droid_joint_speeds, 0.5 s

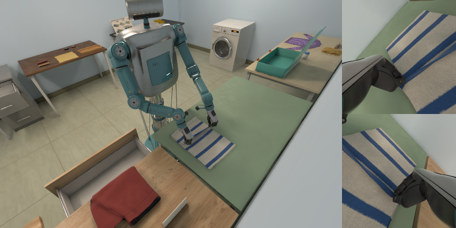R joints 27 9 -42 66 6 -62 42, 471 -116 847, -21 1 -98, 98 -5 -21, 1, tips 12 38 124, 19 53 124, 3 56 125. L joints 30 5 -39 58 8 -58 34, 495 112 849, -21 0 -98, -98 1 21, 0, tips 12 -49 120, 20 -46 123, 4 -53 125. Torso joints 491. Base. Camera 963 -638 1745, -58 47 -67, 68 73 -7

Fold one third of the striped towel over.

[0.09, -0.08, 0.00, -0.29, 0.02, 0.17, -0.04, 1.00, 0.000, 0.000, 0.000, 0.000, 0.000, 0.000, 0.000, 0.000, 0.000, 0.13, -0.11, 0.00, -0.40, 0.02, 0.22, -0.05, 1.00, 0.000, 0.000, 0.000, 0.000, 0.000, 0.000, 0.000, 0.000, 0.000, 0.000, 0.000, 0.000, 0.000]
